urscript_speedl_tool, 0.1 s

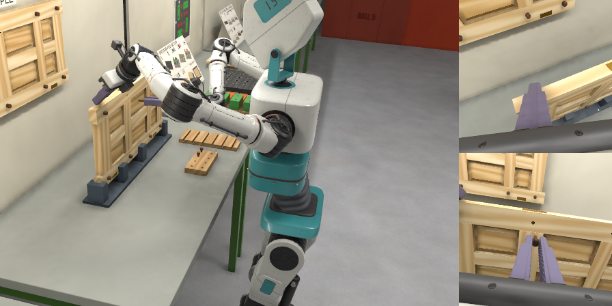R -258 627 1647, -96 11 25, 25 0 97, 13. L -400 572 1485, -63 70 35, 48 0 88, 0. Base. Camera 939, 3 45 89, 100 -6 0

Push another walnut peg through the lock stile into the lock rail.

speedl(in_tool([0.027, -0.019, 0.023, -0.02, 0.08, -0.01]), a=5) # right
rq_move(255) # right
speedl(in_tool([0.000, 0.000, 0.000, 0.00, 0.00, 0.00]), a=5) # left
rq_move(255) # left
set_base([0.000, 0.000, 0.00])
